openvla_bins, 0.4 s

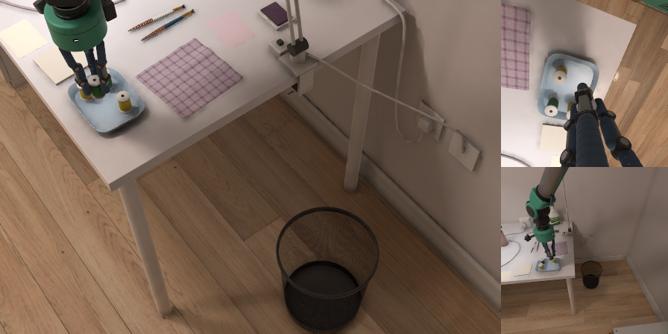R -302 -162 1433, 3 57 82, 11 81 -57, 26. Camera 1935, -3 -57 -82

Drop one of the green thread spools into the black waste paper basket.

142 133 122 128 128 128 35
